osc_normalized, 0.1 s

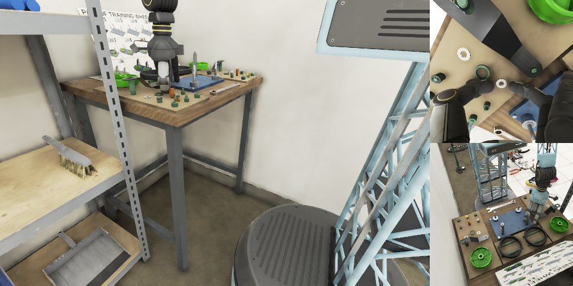R 641 23 813, 0 0 -100, 57 -82 1, 26, tips 0 -26 158, 30 123 158, 0 23 160, -30 125 157. Base. Camera 146 586 1012, 40 -78 -49, -88 -48 3

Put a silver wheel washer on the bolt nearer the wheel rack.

[-0.001, -0.001, -0.002, 0.000, 0.000, 0.000, 0.66, 0.000, 0.000, 0.000, 0.000, 0.010, -0.013, 0.000, 0.000, 0.000, 0.000, 0.000, 0.000, 0.000, 0.000, 0.000]
